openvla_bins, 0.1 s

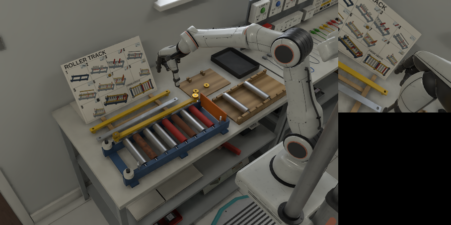R -4 -175 1509, 0 72 70, -60 -56 57, 81, tips 21 -2 179, 26 138 179, 8 63 126, -14 57 94, -30 55 85. Base. Camera 1106, 0 -72 -70

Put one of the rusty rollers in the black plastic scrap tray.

128 128 128 128 128 128 185 128 128 128 127 128 128 128 127 127 128 128 128 128 128 128 128 128 128
